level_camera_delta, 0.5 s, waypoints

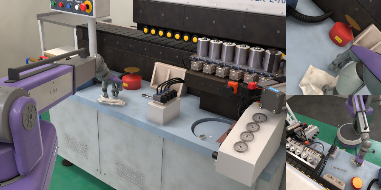R -139 613 1339, 2 100 2, 60 -3 80, 38, tips 15 19 122, 24 73 123, 6 71 123, -9 31 79, -18 32 70. Camera 669, 1 41 91, 100 -2 0

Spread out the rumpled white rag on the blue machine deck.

R493500493501492500483t500510500i500490500m500493500r500499499l500500501
